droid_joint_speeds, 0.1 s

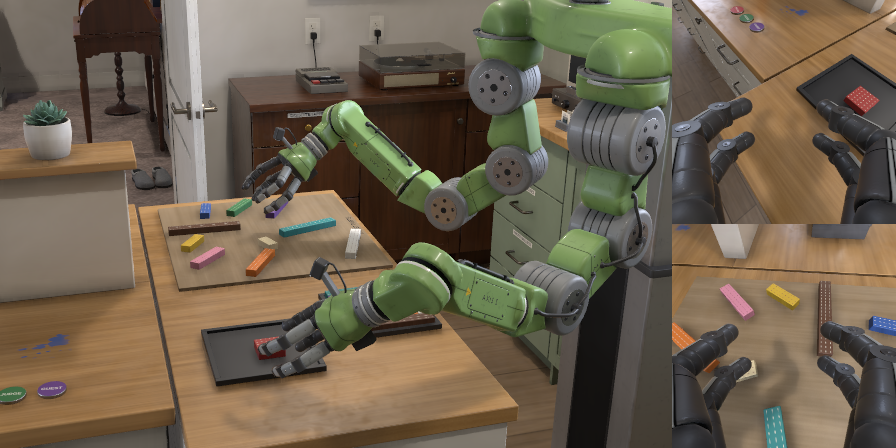R joints 47 -13 52 85 74 -106 82, 533 -443 1003, 80 9 -60, 12 -99 0, 75, tips 18 -49 147, 18 41 147, -18 41 147, -18 -42 147. L joints 26 -5 60 65 82 -107 72, 625 258 1017, 64 -51 -57, -62 -79 0, 58, tips 18 37 147, 18 -37 147, -18 -37 147, -18 38 147. Torso joints 694. Base. Camera 855 1367 1641, -25 -90 -36, -96 27 0

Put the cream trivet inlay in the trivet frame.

[-0.17, -0.12, -0.01, 0.02, 0.14, -0.14, -0.19, 0.50, 0.000, 0.026, 0.000, 0.000, -0.043, 0.000, 0.000, -0.043, 0.000, 0.000, 0.043, 0.000, 0.17, -0.17, 0.08, 0.25, -0.84, 0.56, 0.47, 0.54, 0.000, 0.000, 0.000, 0.000, 0.000, 0.000, 0.000, 0.000, 0.000, 0.000, 0.000, 0.000, 0.000, 0.000, 0.000, 0.00]
